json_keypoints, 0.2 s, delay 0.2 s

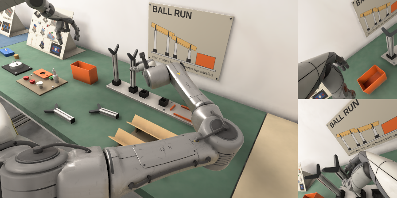R 691 73 944, -1 93 -38, 100 0 -4, 14, tips 16 34 133, 25 63 135, 5 64 134, -11 46 60. L 610 427 1013, 0 0 -100, -100 -2 0, 69, tips 12 -8 134, 25 -94 135, 7 -94 135, -11 -44 71. Base. Camera 41 -498 1387, 65 49 -58, 61 -79 1
{"right": {"points": [693.0, -38.2, 989.2, 674.6, 72.8, 944.3, 708.2, 72.8, 943.0], "thumb": [15.8, 33.7, 133.5], "index": [25.1, 63.3, 135.2], "middle": [5.5, 63.7, 134.1], "ring": [-11.0, 46.3, 60.4]}, "left": {"points": [610.6, 426.6, 1133.5, 565.5, 426.0, 1013.7, 654.6, 428.1, 1013.3], "thumb": [11.7, -8.4, 133.6], "index": [25.3, -93.7, 135.2], "middle": [7.3, -93.6, 134.9], "ring": [-10.7, -43.8, 71.2]}, "base": [0.0, 0.0, 0.000]}

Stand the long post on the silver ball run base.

{"right": {"points": [694.1, -38.3, 980.9, 682.4, 72.8, 935.8, 702.4, 72.8, 935.0], "thumb": [18.9, 69.7, 116.9], "index": [21.7, 43.7, 126.1], "middle": [5.2, 46.2, 125.2], "ring": [-11.0, 46.0, 60.2]}, "left": {"points": [610.7, 426.5, 1133.5, 565.7, 426.0, 1013.7, 654.6, 428.1, 1013.3], "thumb": [12.0, -8.1, 133.6], "index": [25.3, -93.9, 135.2], "middle": [7.2, -93.7, 134.9], "ring": [-10.7, -43.8, 71.3]}, "base": [0.0, -0.1, 0.000]}
